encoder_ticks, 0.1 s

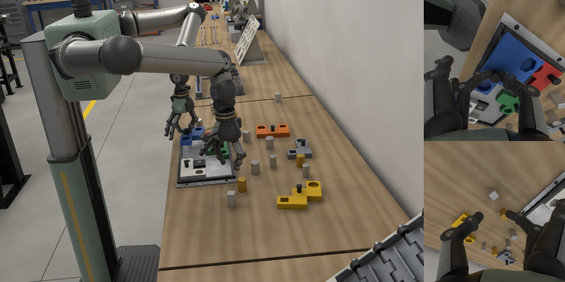R joints 108 52 -120 98 -72 8 -2, 534 -348 154, 0 0 -100, -72 69 0, 40, tips 0 -30 145, 23 102 129, 0 28 146, -23 99 133. L joints 94 24 -116 128 -68 -12 41, 345 99 78, -1 0 -100, 86 51 -1, 8, tips 0 15 144, 23 -78 145, 0 -11 146, -23 -77 145. Torso joints 823. Base. Camera 591 -1497 772, -8 90 -42, 99 5 -9
3272,2643,681,3158,1225,2144,2022,40,0,-30,145,23,102,129,0,28,146,-23,99,133,3119,2326,725,3509,1276,1915,2518,8,0,15,144,23,-78,145,0,-11,146,-23,-77,145,823,0,0,2048

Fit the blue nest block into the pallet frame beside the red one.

3272,2643,681,3158,1225,2144,2022,40,0,-29,144,23,102,130,0,28,146,-23,103,129,3120,2323,725,3510,1272,1913,2525,0,0,-9,131,23,-79,145,0,24,124,-23,-78,145,823,0,0,2048
